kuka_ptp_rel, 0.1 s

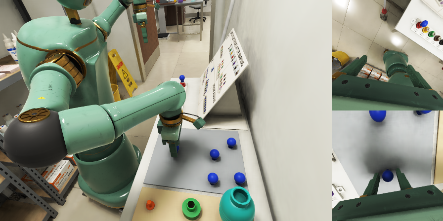R joints 124 77 -121 122 -121 91 -145, 431 -365 30, 0 -1 -100, -29 -96 0, 45. L joints 144 58 -97 130 163 -119 113, 374 226 249, 0 0 -100, 0 -100 0, 110. Torso joints 195. Camera 410 -754 489, 2 79 -61, 99 -10 -11

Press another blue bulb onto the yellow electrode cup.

; hold
